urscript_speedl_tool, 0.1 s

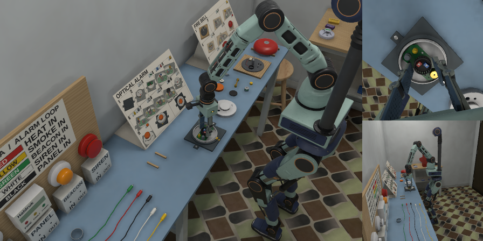R 107 1198 1117, 0 100 0, -49 0 87, 48. Base. Camera 2046, 0 71 70, 100 1 0

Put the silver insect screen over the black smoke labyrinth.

speedl(in_tool([-0.008, -0.005, -0.080, 0.00, 0.00, 0.00]), a=5)
rq_move(165)
set_base([0.000, 0.000, 0.00])
